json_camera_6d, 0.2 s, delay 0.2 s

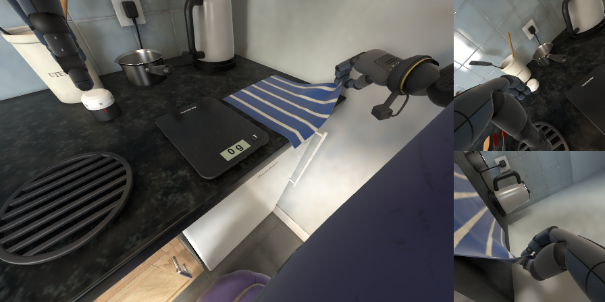R 303 -179 413, 7 0 100, -44 -90 3, 0, tips 18 39 103, 26 49 105, 7 49 105. L -180 -103 188, 0 67 74, 64 57 -51, 83, tips 17 11 104, 26 -92 107, 7 -92 107. Head -40 48. Camera 248, 0 -67 -74
{"right": {"position": [0.303, -0.179, 0.413], "rotation": [-0.895, 0.442, 0.065, -0.441, -0.897, 0.028], "gripper": 0.000, "thumb": [0.018, 0.039, 0.103], "index": [0.026, 0.049, 0.105], "middle": [0.007, 0.049, 0.105]}, "left": {"position": [-0.180, -0.103, 0.188], "rotation": [0.767, -0.476, 0.431, 0.642, 0.569, -0.514], "gripper": 0.083, "thumb": [0.017, 0.011, 0.104], "index": [0.026, -0.092, 0.107], "middle": [0.007, -0.092, 0.107]}, "head": [-0.697, 0.836]}

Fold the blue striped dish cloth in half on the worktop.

{"right": {"position": [0.260, -0.218, 0.421], "rotation": [-0.857, 0.509, 0.084, -0.469, -0.837, 0.282], "gripper": 0.000, "thumb": [0.020, 0.052, 0.096], "index": [0.026, 0.037, 0.100], "middle": [0.007, 0.045, 0.104]}, "left": {"position": [-0.181, -0.103, 0.188], "rotation": [0.767, -0.476, 0.430, 0.642, 0.570, -0.514], "gripper": 0.083, "thumb": [0.017, 0.011, 0.104], "index": [0.026, -0.092, 0.107], "middle": [0.007, -0.092, 0.107]}, "head": [-0.696, 0.837]}
